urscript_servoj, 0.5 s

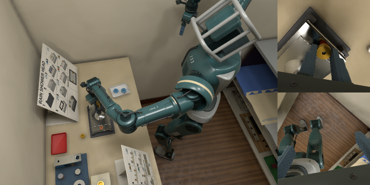R joints 13 143 12 138 146 -70 37, 249 -251 348, 0 0 -100, 0 -100 0, 110. L joints 79 52 -93 80 85 -78 12, 521 336 84, 1 0 -100, -29 -96 0, 24. Torso joints 461. Base. Camera 90 779 1195, 19 -48 -85, -89 -46 6
servoj([0.2300, 2.4877, 0.2107, 2.4094, 2.5400, -1.2208, 0.6430]) # right
rq_move(0) # right
servoj([1.3795, 0.9020, -1.6149, 1.3925, 1.4854, -1.3528, 0.2057]) # left
rq_move(198) # left
set_torso([0.461])
set_base([0.000, 0.000, 0.0000])

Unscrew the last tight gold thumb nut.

servoj([0.2296, 2.4878, 0.2116, 2.4070, 2.5412, -1.2233, 0.6420]) # right
servoj([1.3596, 0.9044, -1.5812, 1.3941, 1.4708, -1.3615, 1.2932]) # left
rq_move(216) # left
set_base([0.000, 0.000, 0.0002])
